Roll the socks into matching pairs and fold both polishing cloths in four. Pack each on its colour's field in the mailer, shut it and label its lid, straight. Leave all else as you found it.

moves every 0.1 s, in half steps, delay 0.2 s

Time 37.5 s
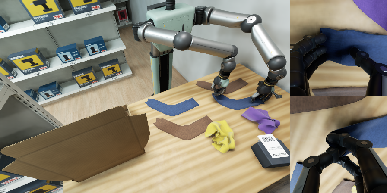C548 R608688410500600500582500443000t500504640i523491640m500516650r477492641e540589421 L675699396504600500403504477042t500530644i523470647m500470647r477470646e648595462

Lt500478493i500512497m500512497r500512497
L501510506501500494500t500473490i500515496m500515496r500515496
L501508506501500492500t500478491i500514496m500513496r500514496
L496504503503500494500t500485495i500511498m500511498r500511498
L494502503503500494500t500492499i500508499m500508499r500508499
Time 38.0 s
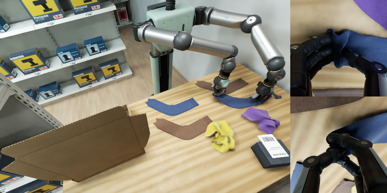C548 R608688410500600500582500443000t500504640i523491640m500517650r477492641e540589421 L676700397508600501403508477004t500507636i523485643m500485643r477484643e648595461

Li500506500m500507499r500506500
L494500503501500496500t500495500m500508499
R498498502 Lt500498501i500502501m500507499r500502501
Lt500502503i500499502m500506500r500499502
Lt500504503i500498502m500505500r500497502
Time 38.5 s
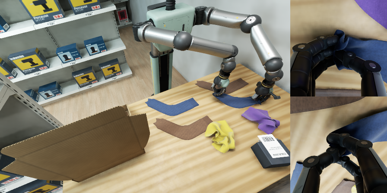C548 R608688410500600500582500443000t500504640i523491640m500517650r477492641e540589421 L675700396512599502403512477000t500502638i523492643m500485645r477492642e647594460

Lt500506504i500497502m500504500r500497502
Lt500506504m500503501r500497502
Lt500506503i500497501m500502500
Lt500505503m500501501
Li500498501
L496506503t500505502r500498501
hold
Lt500505503i500499501
Lt500506503i500498501m500499500r500498501
hold
Lt500501501i500501500m500502500r500501500
Lt500496499i500504499m500505499r500503499
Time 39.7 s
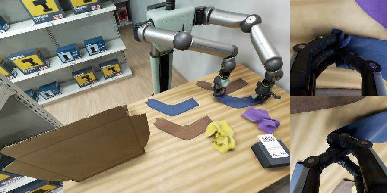C548 R608688410500600500582500443000t500504640i523491640m500517650r477492641e540589421 L675699397512599502403512477002t500508642i523488646m500487646r477489646e647594460

Lt500494497i500505498m500506498r500505498
Lt500494498i500505498m500506498
hold
Lr500502500
hold
Lt500495498
Lm500507498
Lr500501500
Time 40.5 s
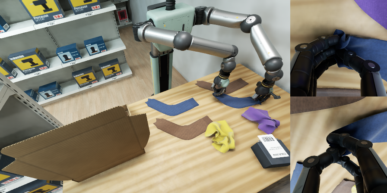C548 R608688410500600500582500443000t500504640i523491640m500517650r477492641e540589421 L675700396512599502403512477000t500505641i523493644m500488646r477493644e647594460

R494494499 L495498505
R490488499 L493484505
R486482498 L491468505500498502500i500502500
R482478500 L487454504500496502500r500501500
R480476501 L487448504500496502500t500494498
R480476501 L487448504500496502500
R480478499 L487452504m500508498r500501500
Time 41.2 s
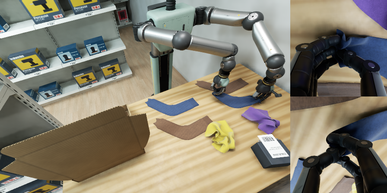C548 R606684409500600500582500443000t500504640i523491640m500517650r477492641e536586418 L674693397511599502404511476000t500506642i523495644m500488646r477494644e649588463

R482478500e487482492 L489454505500498502500i500501500
R484480500e489482494 L489458505500496502500t500494497r500502499
R484482500 L491462505t500493497m500509497
R488488500 L493472505i500501500
Lr500501500
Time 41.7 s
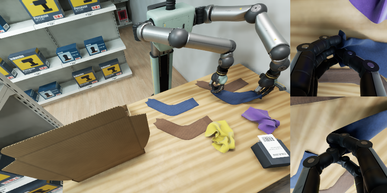C548 R602679409500600500582500443000t500504640i523491640m500517650r477492641e532581416 L672682398509600502404509473000t500505642i523495644m500488647r477495644e650581465

Li500501500
hold
Li500501500
Lm500510497r500501500
L496496503
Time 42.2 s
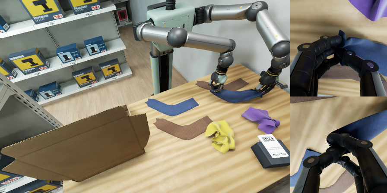C548 R601678409500600500582500443000t500504640i523491640m500517650r477492641e531581415 L671679398509600502404509473000t500505643i523496644m500488647r477496644e650579466

L494496503
L494496501t500492497i500501500
hold
Lr500501500
Lt500492496m500511496
R496496501 L496496503i500501500
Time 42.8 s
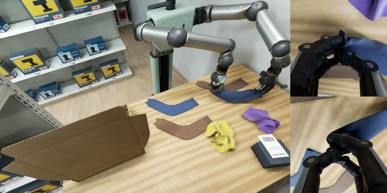C548 R601678409500600500582500443000t500504640i523491640m500517650r477492641e531581415 L670678398509600502404509473000t500505643i523497644m500488648r477497644e650579466

R486488500 L486488502t500492496r500501500
R472476498 L472474500
R460468497 L460466501
R454464498 L454462500t500491496
R452462498e459462487 L452464500
R450464497e459456491 L450466499
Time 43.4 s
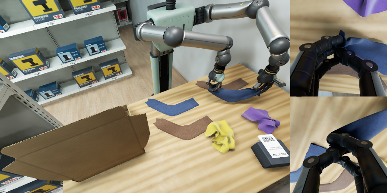C548 R594672408500600499582500443000t500504640i523491640m500517650r477492641e523576411 L663672398509600502404509473000t500505643i523498644m500488648r477498644e650575467

R446470497e453466488 L446472499500500502500i500501500m500512496r500501500
R442478496e450480483 L442480498
R438486494r500499499e448490481 L438488496
R437494492e444494481 L434494495
R433500489e442496482 L428498495m500513496r500501500
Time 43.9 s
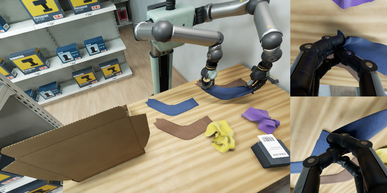C548 R581665407500600499582500443000t500504640i523491640m500517650r477492641e512568408 L650666397508600502404508473000t500504643i523499644m500488648r477498644e648571467

R429500489e440498484 L426498492
R429500489e437500486 L424498492i500501499
R427500488e435500487 L421498490t500491495
R423500490e431498491 L421498488
R421502490m500472489e428500495 L421498490e456494468
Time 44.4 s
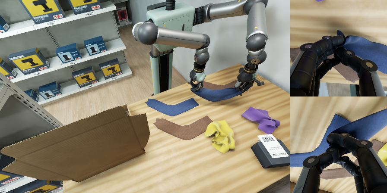C548 R561665404500600500582500443000t500504640i523491640m500517650r477491640e491567403 L629666394508600502404509473000t500504643i523500644m500488648r477499644e641570461

R423500490e430502497 L423498490e452492469
R423498490e429500501 L423496488
R423498490e429498505 L423496488
R425496490 L423498490
R425496490 L423498488
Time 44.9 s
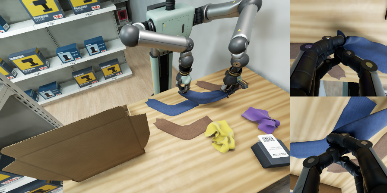C548 R539666400500600500582500443000t500504640i523491640m500516650r477491640e471566403 L607666391508600502404509473000t500504643i523500643m500488648r477499644e629569454

R425498490 L423498488e437496474
R425498490 L425498488e434492477
R425496490 L427494486
R431496489 L433496487
R437496488 L437500488
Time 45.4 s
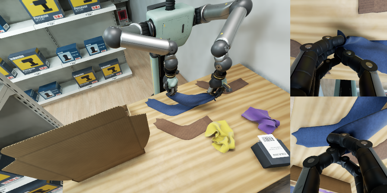C548 R518665397500600500582500443000t500504640i523491640m500516650r477491640e450568408 L586665387508600502404509473000t500504643i523500643m500488648r477499644e614568448

R439500488e449508522 L441502490500496500500
R441504486500498502500e453510520 L443502491498492500500
R445508487e457514519 L443508491498492500500
R447514489500496500500e461518519 L447516489500490500500
R451518490500496500500 L451520490500488502500
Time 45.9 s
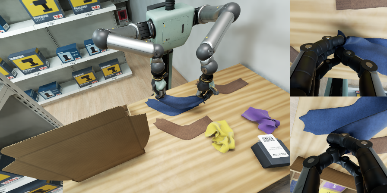C548 R501666393500600500583500444000t500504640i523491640m500516650r477491640e435571414 L569666383509600502406509468000t500504643i523500643m500488648r477499644e599571443

R455520490500496502500 L455522490498490502500
R461520493 L459522493498492500500
R464518495500498500500 L463518493500492500500
R474512497498498500500 L476510497500494500500
L492502501
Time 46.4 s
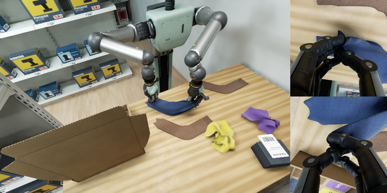C548 R489672390500600500585500447000t500504640i523491640m500516650r477491640e426577419 L557672380508600503409509460000t500504643i523500643m500488648r477499644e585579441

hold
hold
hold
hold
R502498502 L501500504
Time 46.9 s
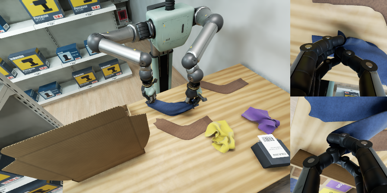C548 R488673390500600500585500447000t500504640i523491640m500516650r477491640e425577419 L556673379508600503409509459000t500504643i523500643m500488648r477499644e584580441

R504496503 L505500505
hold
hold
hold
hold
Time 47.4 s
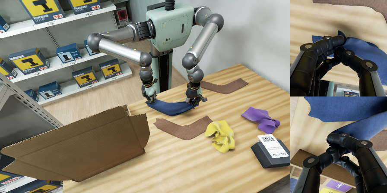C548 R488672390500600500585500447000t500504640i523491640m500516650r477491640e426577419 L556673379508600503409509459000t500504643i523500643m500488648r477499644e584580441

hold
hold
R503506506 L501506510
R504516513 L500514514
R504522517 L502520518
R504522517 L503522521
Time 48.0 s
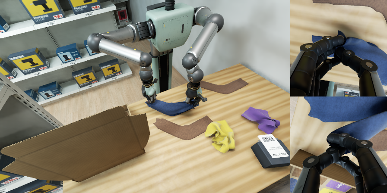C548 R488673390500600500585500447000t500504640i523491640m500516650r477491640e426577419 L556674380508600503409509459000t500504643i523500643m500488648r477499644e585580441

R504524519 L503522521
R503524521 L501522520
R503524523e505504495 L501524522
R503524525 L503524525
R505522527 L505522527
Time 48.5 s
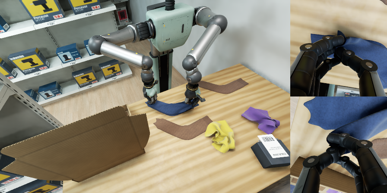C548 R489680394500600500585500447000t500504640i523491640m500516650r477491640e426580418 L556680384508600503409509459000t500504643i523500643m500488648r477499644e590582441

R504522529 L504522531
R504522529e496520497 L504522533
R505522527e496528497 L504522531
R503522525 L505520527
R501522524 L505522525
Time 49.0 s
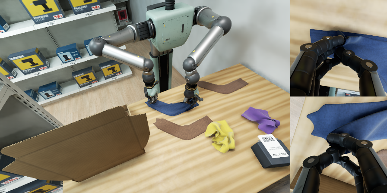C548 R490687401500600500585500447000t500504640i523491640m500516650r477491640e426585417 L557688392508600503409509459000t500504643i523500643m500488648r477499644e597585440

R503520521 L505522523
R504520519 L503522521
R504520517 L502520516
R502516512 L501518510
R501508508 L501512508
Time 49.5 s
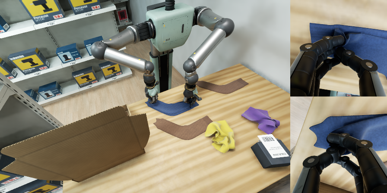C548 R491694407500600500585500447000t500504640i523491640m500516650r477491640e427588416 L558694397508600503409509459000t500504643i523500643m500488648r477499644e600588440

hold
hold
R502498502
hold
R502500502 L504498499500498502500
L507500495497498506500
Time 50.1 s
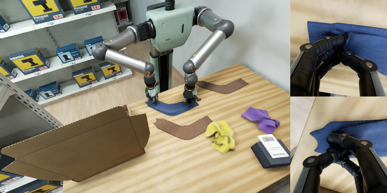C548 R491696408500600500585500447000t500504640i523491640m500516650r477491640e427589416 L558696398508600503409509459000t500504643i523500643m500488648r477499644e600589440

R500500500 L509502493497500508500
R500500500 L509502491497500508500
R500500502502500498500 L507502491495500507500
R500500502 L505502493495500507500
R502500502500500500500 L503500496
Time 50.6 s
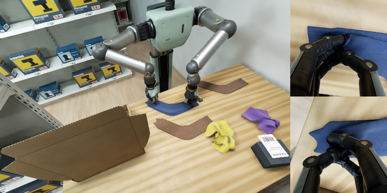C548 R491696407500600500585500447000t500504640i523491640m500516650r477491640e427589416 L559697396503600502409504458000t500504643i523500643m500488648r477499644e604590441

hold
hold
hold
R497498504t500513492i500502501m500475490r500502501 L503498504t500492497i500499501m500512496
Rt500504498i500506504m500480493r500506504 L505500505t500497499i500497502m500509497r500497501
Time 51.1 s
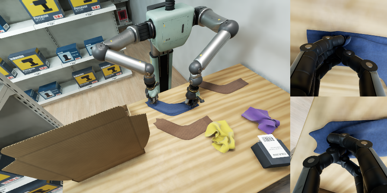C548 R491696407500600500585500447000t500504640i523491640m500516650r477491640e427589416 L560697395500600500409500458000t500504643i523500643m500488648r477499644e607590441

R497498504t500490504i500515506m500490496r500515506 L506500503500500502500t500506501i500490503m500502498r500491502
R497498506t500489505r500513506 L507498505t500505501i500493502m500504498r500493502
R497498506t500484505i500513504m500492496r500513504 L509498505t500509501i500492501m500501497r500492501
R497496506t500488504m500490495r500505501 L509498505t500506501i500498500m500502498r500497500
R495496505t500487502i500509501m500494496r500506500 L509500505498500502500t500509501i500495501m500498499r500495501
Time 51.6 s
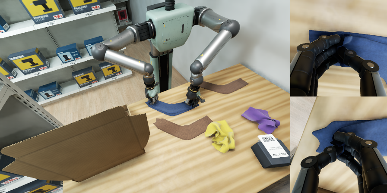C548 R490696408500600500585500447000t500495644i523505646m500512648r477505646e426589417 L561697395499600500409499458001t500509644i523492646m500490647r477492646e609590442

R495496505t500492501i500506501m500496497r500502500 L509500505t500503500i500497500r500498500
R495498505t500493500i500505500m500503499r500505500 L509500505500500502500t500504500i500494501m500495501r500495501
R497498506t500500499i500501500m500505502 L509498505500500502500t500501500i500497500m500497501r500498500
R497498506t500499499i500503499m500509502r500506500 L507498507t500504500i500495500m500495500r500495500
R497496506t500501500i500501500m500506502r500504501 L505500507t500502500i500498500m500498500r500498500
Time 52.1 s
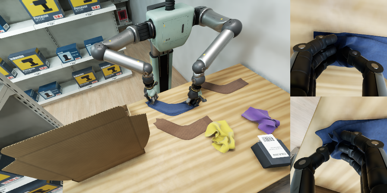C548 R488696409500600500585500447008t500483646i523513647m500509645r477511646e424590418 L563698396498600499409498458011t500516645i523486647m500487646r477487647e612590443

R497496504t500497500i500505500m500507501r500506501 L505500505500500502500t500505500i500496500m500495500r500495500
R497496504t500494500i500507500m500508500r500508500 L505496505t500507500i500493500m500493500r500493500
R500486502t500490500i500510500m500511500r500510500 L503480504t500511500i500490500m500490500r500490500
R500476502t500488500i500512500m500512500r500512500 L503464504t500512500i500488500m500489500r500488500
R502468502t500487500i500512500m500512500r500512500 L501448504t500512500i500488500m500488500r500488500
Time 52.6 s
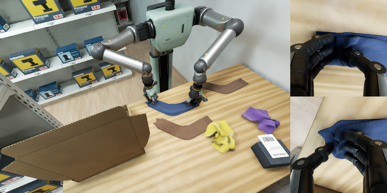C548 R488695409500600500585500447023t500479645i523520647m500520646r477520647e423589419 L564696397497600499409497458026t500523645i523479647m500479646r477479647e615589443

R501464504t500490500i500510500m500510500r500510500 L499442504m500491500r500491500
R502460502 L500438502
R502462502m500503500 L502442502
R502468502 L502448502
R502474502 L504458503
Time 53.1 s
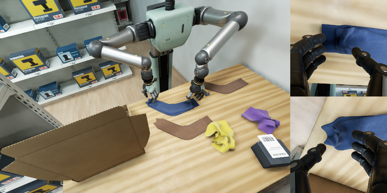C548 R488687409500600500585500447048t500467645i523532647m500532646r477532647e422587421 L564683397497600499409497458048t500534645i523468647m500468646r477468647e616582445

R502484502 L502474502
hold
hold
hold
R499512504496500497500t500501500i500499500m500499500r500499500
R497526504495502493500t500502500i500498500r500498500
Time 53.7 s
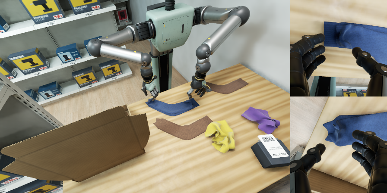C548 R488682409500600500585500447049t500466645i523533647m500533646r477533647e421585422 L565676397497600499409497458050t500535645i523467647m500467646r477467647e617577446

R497536506495502491500t500504499
R499540506493502489500t500507498i500497499m500497499r500497499
R501536506493502489500t500502500i500498500m500497500r500498500
R499530506493502491500t500503500i500498500m500498500r500498500
R499520504t500498500e486522512
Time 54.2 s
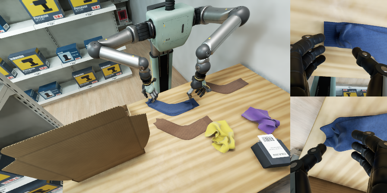C548 R487690410506600497584493446045t500469645i523531647m500532646r477531647e417590425 L565676397497600499409497458050t500535645i523467647m500467646r477467647e617577446

R500514502t500499500e498514502
R502512502
R502512502
R502512502
R502512502
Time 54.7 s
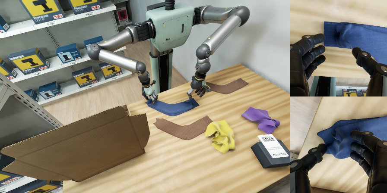C548 R487696410510599494583488446043t500469645i523529646m500530646r477529647e414595427 L565676397497600499409497458050t500535645i523467647m500467646r477467647e617577446

R501510504
R501510504
hold
R502510502t500498501
Rt500497502
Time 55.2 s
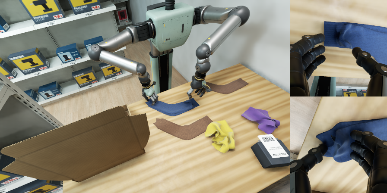C548 R487698410509599494583489446042t500470644i523529646m500530646r477529647e415595426 L565676397497600499409497458050t500535645i523467647m500467646r477467647e617577446

hold
Rt500499502i500499500m500499500r500498500
R504510503499500496500t500500501r500499500
Rt500504500i500497500m500497500r500497500
R506510501499500494500t500509498i500495499m500495499r500495499
